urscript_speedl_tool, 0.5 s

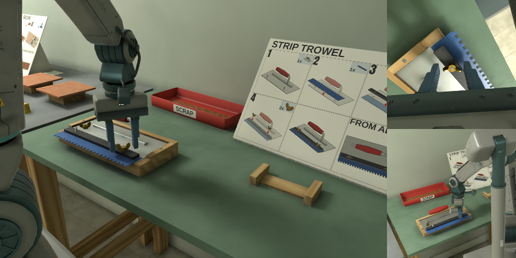R -157 338 682, 0 100 0, -92 0 -39, 42. Base. Camera 396, 1 40 92, 100 -1 0

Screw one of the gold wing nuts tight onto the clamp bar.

speedl(in_tool([0.000, -0.001, 0.003, 0.00, 0.00, -0.51]), a=5)
rq_move(238)
set_base([0.000, 0.000, 0.000])
